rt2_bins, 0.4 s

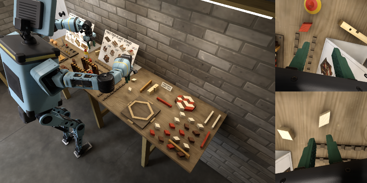R 494 -428 104, 0 -1 -100, -96 -29 0, 22. L 568 113 153, 0 0 -100, 100 0 0, 46. Base. Camera -208 -1156 1076, 50 45 -74, 66 -75 0

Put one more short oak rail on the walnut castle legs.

0 128 128 128 128 128 128 205 128 128 128 128 128 128 149 130 112 125
